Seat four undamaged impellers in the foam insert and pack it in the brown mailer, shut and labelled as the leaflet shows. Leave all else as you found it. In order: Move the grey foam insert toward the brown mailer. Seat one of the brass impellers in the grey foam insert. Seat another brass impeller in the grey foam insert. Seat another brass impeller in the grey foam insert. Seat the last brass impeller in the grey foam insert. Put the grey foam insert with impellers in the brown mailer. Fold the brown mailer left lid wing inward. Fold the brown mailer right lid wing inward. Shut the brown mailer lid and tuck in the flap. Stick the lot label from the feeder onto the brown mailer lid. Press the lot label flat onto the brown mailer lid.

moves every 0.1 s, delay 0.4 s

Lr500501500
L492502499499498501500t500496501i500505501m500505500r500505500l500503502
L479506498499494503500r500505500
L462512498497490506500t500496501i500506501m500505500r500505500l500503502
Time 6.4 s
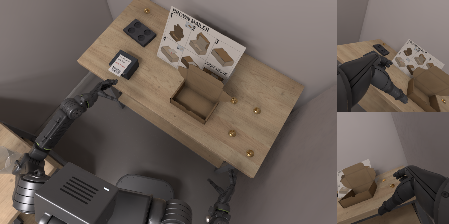C570 R553763273467536587588479542081t513490603i518589604m503590605r489590602l476588586e491734181 L439739365593535506511487402081t513510603i518411604m503411605r489410602l476412586e356740280

L447517497496486509500t500495500i500504500m500505500r500505500l500504502
L436520497495483511500t500490502i500504501m500502500
L431522496495482512500t500498500i500501500m500502500r500502500l500501501
L429522497495481512500t500495501i500503500m500502500l500501500
L429522497495481512500t500488500i500507500m500504500
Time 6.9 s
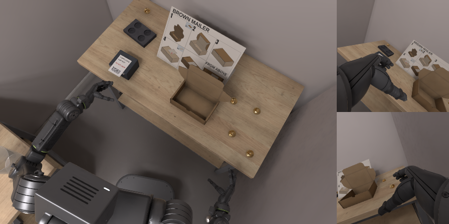C570 R553763273467537587588479542081t513490603i518589604m503590605r489590602l476588586e492734181 L431742365591539511518486403077t513506604i518418606m503416605r490416602l476416588e354739277

L429522497495481512500t500499500i500499500m500501500
L429523497495480513500t500506499m500499500
L429523497495480513500i500496499
L429523498495480513500e495496480
L430524498495480512500
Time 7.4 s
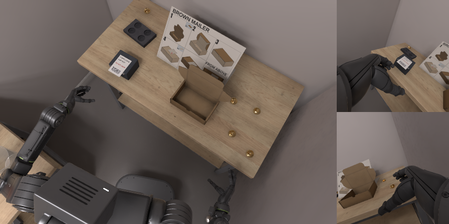C570 R553763273467536587588479542081t513490603i518589604m503590605r489590602l476588586e492734181 L404751364579553529543484411059t513494606i518424606m503421605r490419602l477421590e346736265

L430525498495481512500
L430525498495481512500
L431526498494481512500
R501500499 L433526498495481512500e504504498
L435526498495481512500e505505501
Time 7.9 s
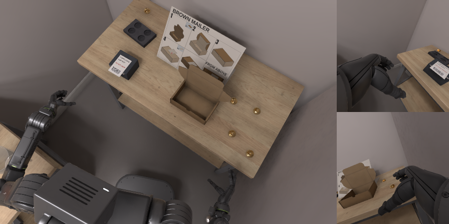C570 R553762273467536587588479542081t513490603i518589604m503590605r489590602l476588586e492734181 L376760364560567544567488427070t513502605i518420605m503419605r490419602l477421590e343733256

L441524498495483511500e505505504
L450521499496485509500e505506506
L464515499497489507500e505505505
L479509499
hold
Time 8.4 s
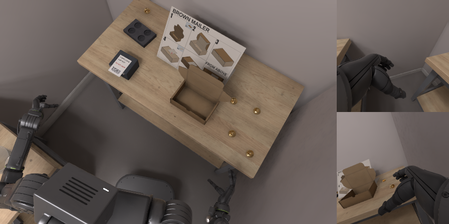C570 R553762273467537587588479542081t513490603i518589604m503590605r489590602l476588586e492734181 L348771364537578551584495446070t513502605i518420605m503419605r490419602l477421590e344734254

hold
L500500500
hold
hold
hold
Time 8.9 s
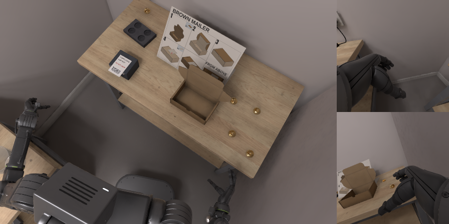C570 R553762273467537587588479542081t513490603i518589604m503590605r489590602l476588586e491734181 L336776364525582552590500456070t513502605i518420605m503419605r490419602l477421590e345736255

hold
L501499500
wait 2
B500501499
B503504494
B508509484
B513515473
B518521462
B523526453
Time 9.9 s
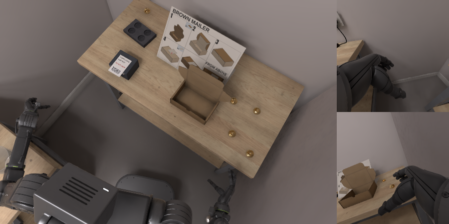C570 R553763273468536587588479542081t513490603i518589604m503590605r489590602l476588586e491734181 L336776364525582552590500456070t513502605i518420605m503419605r490419602l477421590e345736255

B528531444
B532535436
B535539430
B537541425
B539542421
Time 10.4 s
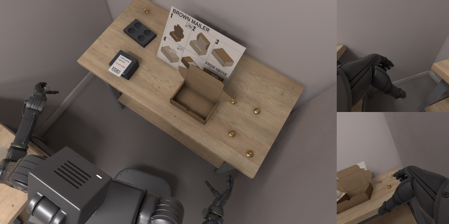C570 R550762270479536591593479530081t513490603i518589604m503590605r489590602l476588586e479734186 L347775388532582548584500445070t513502605i518420605m503419605r490419602l477421590e342736276

B541543419
B541544419
B540543420
B538542423
B536540427
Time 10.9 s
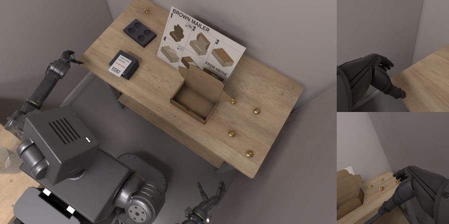C570 R541762265504536593598478504081t513490603i518589604m503590605r489590602l476588586e452734203 L378776434543582538566500425070t513502605i518420605m503419605r490419602l477421590e343736325

B533537433
B530533440
B525528449
B521523458
B516518467
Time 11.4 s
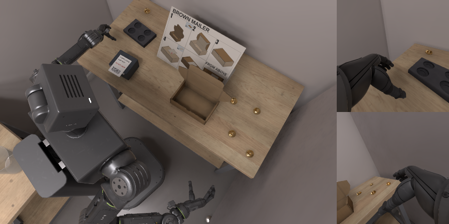C570 R532762263530537588595478476081t513490603i518589604m503590605r489590602l476588586e428734229 L422776471552582524542500409070t513502605i518420605m503419605r490419602l477421590e358736377

B510513478
B504506489
hold
hold
hold
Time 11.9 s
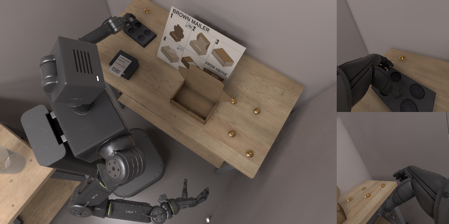C570 R527763263544537582590479461081t513490603i518589604m503590605r489590602l476588586e417734248 L453776486555582515526500404070t513502605i518420605m503419605r490419602l477421590e376736406

hold
hold
hold
hold
hold
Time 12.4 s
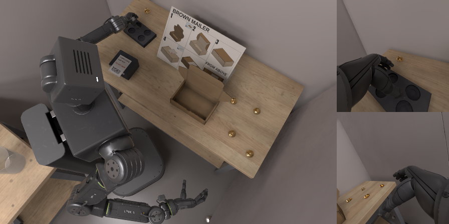C570 R526763262545536581589479460081t513490603i518589604m503590605r489590602l476588586e416734250 L454775486556582515525500403070t513502605i518420605m503419605r490419602l477421590e378736409

hold
Lt500501500i499498501m500508499r500503500
Lt500504499i498495500m500524491r500517497l501507502
Lt500507499i496493499m501538474r501538482l504532498
Lt500507498i496494498m502533463r502541462l505545478
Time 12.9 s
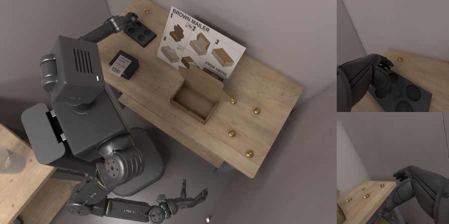C570 R526762262545537581589479460081t513490603i518589604m503590605r489590602l476588586e416734250 L454776486556582515525500403070t513502605i518420605m503419605r490419602l477421590e378736409

Lt500505499r501526460l503534459
Lr501508477l501512467
Lt500501500m500502494l500499484
Lm500500496r500500498l500498495
L500501499t500496501i500504501r500500496l500499496
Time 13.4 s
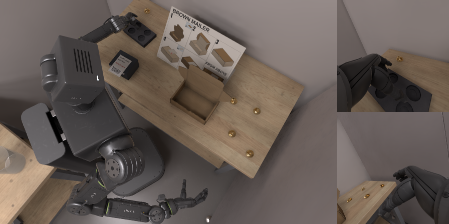C570 R526762263545537581589479460081t513490603i518589604m503590605r489590602l476588586e416734250 L454776486556582515525500403060t513509603i513412604m505461573r491463573l482464578e378736409

L500505498t500491502i500505501
L501511496t500492501i500504500
L501517494t500494500i500500499
L501521493500501500500t500497500i500498499
L501524492
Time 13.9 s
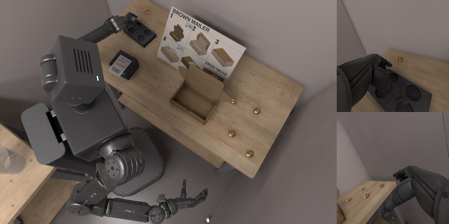C570 R526762263545537581589479460081t513490603i518589604m503590605r489590602l476588586e416734250 L454776486556582515525500403056t513508604i513417606m505463563r491466557l482467551e378736409

L501524492i500497498
L501523494i500497498
L501520496t500496500
L501516497t500501500i500492498
L500511499t500501500i500496498
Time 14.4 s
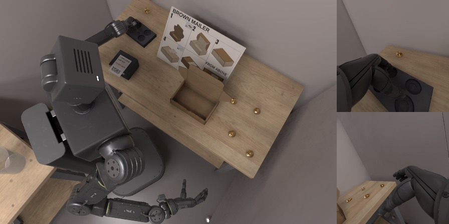C570 R526762262545537581589479460081t513490603i518589604m503590605r489590602l476588586e416734250 L454783484556582514525500403045t513501605i513423607m505463563r491466556l482467550e379738406

L500506499t500501500
Li500499499
Li500498499
Li500497499
Li500496499
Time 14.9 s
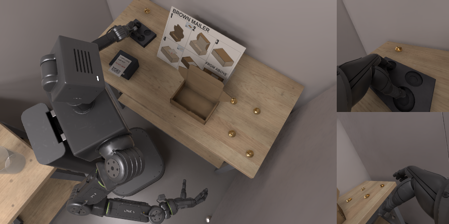C570 R526762262545537581589479460081t513490603i518589604m503590605r489590602l476588586e416734250 L454790483556582514524500403046t513500605i513421607m505463563r491466556l482467550e381741404

Lt500486501i500507501m500500498r500500499l501500499
Lt501474499i501520501m500500497r500500497l501500498
Lt501475498i501520500
Lt500484498i501512499m500500497l501500498
Lt500487498i500508499r500500498l500500498
L501499500t500488498i500506499m500500497r500500498
L501493500t500489499i500504499r500500498l500500498
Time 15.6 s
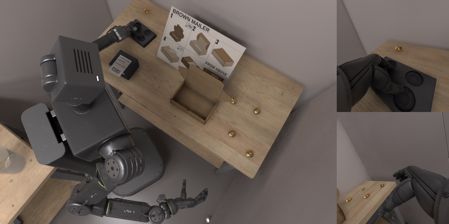C570 R526762262545536581589479460081t513490603i518589604m503590605r489590602l476588586e416734250 L454790483556582514525500403031t514490606i514431608m505463560r491466554l482467549e381742403

L500485498t500487498i500506498m500500497r500500498e493494503
L499475493501500499500r500500498l500499498e487493500
L499469483502500497500i500509497m500500498r500499498e483494492
L498469469503499495500t500489498i500512497m500500498r500499498l500499498e480500479
L498470457503498494500t501488498i501515498m500499498
L500473450504498493500t500485498i501516498r500499499l500499499
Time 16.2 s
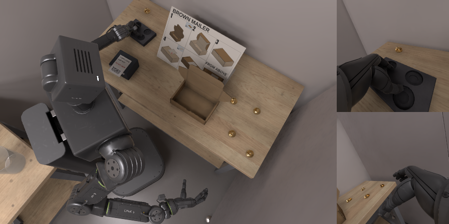C570 R526762263545537581589479460081t513490603i518589604m503590605r489590602l476588586e416734250 L454788483556582514525500403029t514488605i513430608m505463555r492467550l482467545e381741404

L502473447504498493500t500484498i501516498r500499499
L506474447504498493500i501515498
L509474447503498494500t501485497r500499499e495509458
L512475447502498495500e499508461
L515476447502498496500e503508463
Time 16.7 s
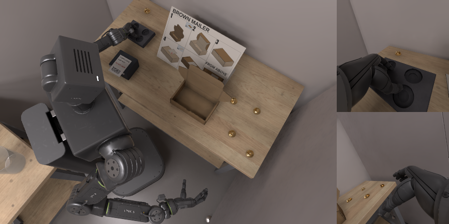C570 R526762262545537581589479460081t513490603i518589604m503590605r489590602l476588586e416734250 L454776469561577518526502404028t514487605i513431606m505462553r492465548l482465543e373741395

L517478447501498497500
L520480447
L522484446500498499500e517512465
L525488447499498500500e517510475
L527493447498498501500e518510481
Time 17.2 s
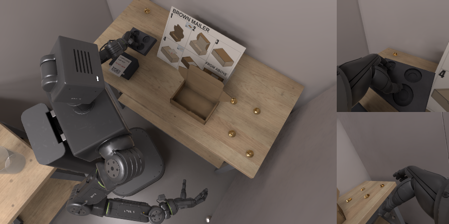C570 R526762262545536581589479460081t513490603i518589604m503590605r489590602l476588586e416734250 L458766449565572523529504404026t514485604i512431606m505462553r492464547l482465543e372745379

L528500449498498502500e522510480
L529508451497498503500e527511475
L529517454496498505500e529510472
L528526459496498506500e529508474
L526533464496499506500e525506478
